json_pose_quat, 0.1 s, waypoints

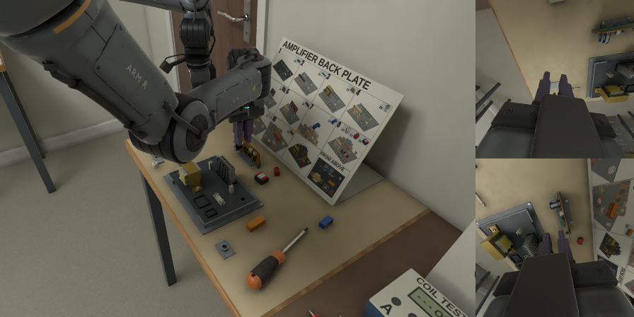R 469 39 92, -1 0 -100, 99 -14 -1, 16. L 441 214 118, 0 -1 -100, -36 -93 0, 20. Base. Camera 47 -577 630, 43 65 -63, 84 -55 0
{"right": {"position": [0.469, 0.039, 0.092], "rotation": [0.002, -0.757, -0.654, 0.002], "gripper": 0.016}, "left": {"position": [0.441, 0.214, 0.118], "rotation": [0.002, 0.983, -0.181, 0.001], "gripper": 0.020}, "base": [0.000, 0.000, 0.000]}

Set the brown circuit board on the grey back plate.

{"right": {"position": [0.486, 0.048, 0.083], "rotation": [0.002, -0.733, -0.681, 0.001]}}
